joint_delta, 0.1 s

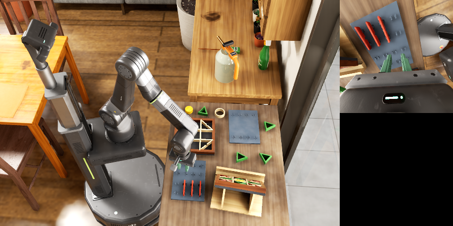R joints 42 30 100 0 50 79, 327 -325 891, 0 1 -100, -86 52 0, 26. Torso joints 405. Base. Camera 205 -1106 2343, 7 60 -79, 98 -18 -6

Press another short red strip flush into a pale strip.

R549532446499523361500 B500500500
